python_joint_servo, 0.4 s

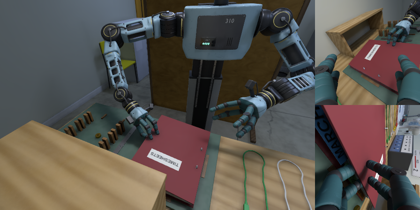R joints 77 76 -120 101 9 21 54, 479 -245 63, 51 69 -51, 30 41 86, 0, tips 18 -10 129, 19 5 128, -19 7 128, -19 -9 129. L joints 20 40 -40 115 -109 33 -136, 490 9 181, 45 -84 -31, -89 -37 -28, 112, tips 18 66 131, 19 -66 131, -19 -66 131, -19 66 131. Torso joints 746. Base. Camera 901 -130 519, -80 -17 -57, -18 98 -5
right.servo_j([1.338, 1.319, -2.090, 1.761, 0.160, 0.362, 0.936])
right.gripper.move(0.000)
right.move_thumb(0.018, -0.010, 0.129)
right.move_index(0.019, 0.005, 0.128)
right.move_middle(-0.019, 0.007, 0.128)
right.move_ring(-0.019, -0.009, 0.129)
left.servo_j([0.355, 0.699, -0.698, 2.003, -1.894, 0.572, -2.368])
left.gripper.move(0.112)
left.move_thumb(0.018, 0.066, 0.131)
left.move_index(0.019, -0.066, 0.131)
left.move_middle(-0.019, -0.066, 0.131)
left.move_ring(-0.019, 0.066, 0.131)
torso.move(0.746)
base.move(0.000, 0.000, 0.000)

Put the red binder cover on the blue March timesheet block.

right.servo_j([1.449, 1.437, -2.170, 1.780, -0.032, 0.448, 1.083])
right.move_thumb(0.019, 0.007, 0.120)
right.move_index(0.019, -0.018, 0.112)
right.move_middle(-0.019, -0.019, 0.111)
right.move_ring(-0.019, 0.016, 0.112)
left.servo_j([0.354, 0.698, -0.699, 2.005, -1.898, 0.572, -2.365])
left.move_index(0.019, -0.066, 0.132)
left.move_middle(-0.019, -0.067, 0.131)
base.move(0.000, 0.000, -0.001)
